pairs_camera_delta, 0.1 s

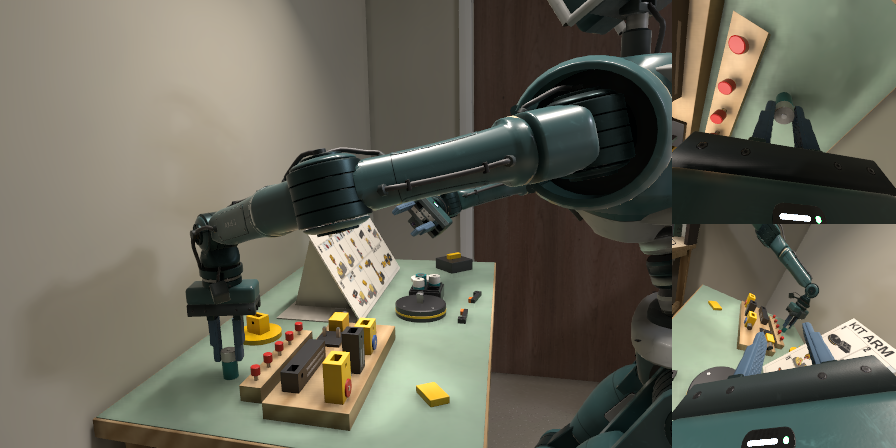R 154 -7 1106, -58 20 -79, -62 -74 26, 51. L -179 215 860, 5 98 19, -100 4 5, 25. Base. Camera 1164, -5 -98 -18

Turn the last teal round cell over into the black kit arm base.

R: position x=+0 y=-1 z=-2 rotation rx=-1.2 ry=+0.2 rz=+0.6 | L: position x=+0 y=+0 z=+0 rotation rx=+0.0 ry=+0.0 rz=+0.1 grip=-25
